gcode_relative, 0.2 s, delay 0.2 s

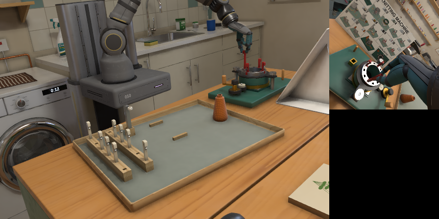R 411 376 1028, 3 0 -100, 100 0 3, 1, tips 13 30 105, 13 50 106, 5 38 54. Base. Camera 1102 -629 1264, -72 59 -36, 66 75 -9

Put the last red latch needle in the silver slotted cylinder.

G91 G1 X-0.3 Y0.1 Z-13.7 A0.0 B0.0 C0.0 S0.0
